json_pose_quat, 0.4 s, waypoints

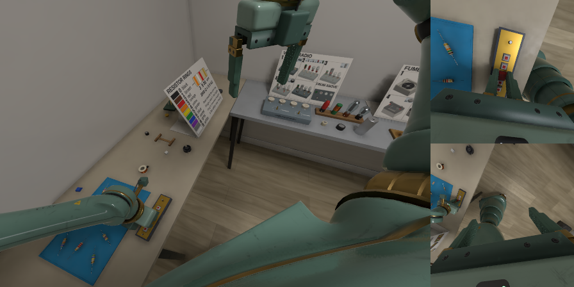R 341 -230 462, 0 0 -100, 0 -100 0, 110. L 338 126 41, 8 -9 -99, -71 -70 0, 17. Base. Camera 123 -32 608, 58 -26 -77, -41 -91 0
{"right": {"position": [0.341, -0.230, 0.462], "rotation": [0.000, 1.000, 0.001, -0.002], "gripper": 0.110}, "left": {"position": [0.338, 0.126, 0.041], "rotation": [0.024, 0.921, -0.385, 0.053], "gripper": 0.017}, "base": [0.000, 0.000, 0.000]}

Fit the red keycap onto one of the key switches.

{"left": {"position": [0.337, 0.127, 0.038], "gripper": 0.014}}
